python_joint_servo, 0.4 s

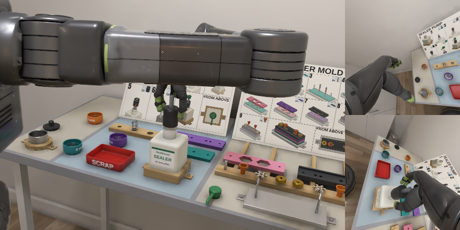R joints 78 97 -81 113 110 -54 -35, 355 -409 188, -1 0 -100, 72 69 -1, 58, tips 15 10 124, 24 83 126, 7 83 125, -10 40 66, -21 39 60. L joints 102 -8 -50 69 46 -115 57, 498 -81 471, 0 0 -100, -100 0 0, 96, tips 15 12 123, 21 -106 124, 4 -106 125, -13 -107 122, -28 -104 102. Torso joints 321. Camera -523 -413 516, 93 0 -36, 2 -100 5
right.servo_j([1.359, 1.699, -1.412, 1.972, 1.918, -0.946, -0.610])
right.gripper.move(0.058)
right.move_thumb(0.015, 0.010, 0.124)
right.move_index(0.024, 0.083, 0.126)
right.move_middle(0.007, 0.083, 0.125)
right.move_ring(-0.010, 0.040, 0.066)
right.move_little(-0.021, 0.039, 0.060)
left.servo_j([1.783, -0.136, -0.874, 1.201, 0.804, -2.011, 0.991])
left.gripper.move(0.096)
left.move_thumb(0.015, 0.012, 0.123)
left.move_index(0.021, -0.106, 0.124)
left.move_middle(0.004, -0.106, 0.125)
left.move_ring(-0.013, -0.107, 0.122)
left.move_little(-0.028, -0.104, 0.102)
torso.move(0.321)

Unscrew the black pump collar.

right.servo_j([1.287, 1.765, -1.362, 2.227, 1.273, -0.878, 0.493])
right.move_thumb(0.016, 0.010, 0.124)
right.move_middle(0.006, 0.083, 0.125)
left.servo_j([1.786, -0.137, -0.873, 1.200, 0.804, -2.012, 0.990])
